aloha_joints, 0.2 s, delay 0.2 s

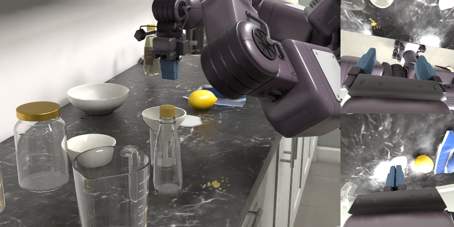R joints 133 45 -74 95 -77 96 -91, 674 31 118, 0 -1 -100, -14 -99 1, 1. L joints 133 97 -42 129 138 -115 79, 456 266 286, 0 0 -100, 0 -100 0, 94. Torso joints 87. Camera 195 1401 488, 31 -90 -31, -94 -33 -1
[2.315, 1.686, -0.734, 2.250, 2.411, -2.011, 1.370, 1.00, 2.324, 0.781, -1.295, 1.664, -1.349, 1.667, -1.585, 0.01, 0.087]

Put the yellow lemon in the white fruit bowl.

[2.315, 1.686, -0.734, 2.250, 2.411, -2.011, 1.370, 1.00, 2.297, 0.840, -1.276, 1.760, -1.353, 1.666, -1.701, 0.44, 0.087]
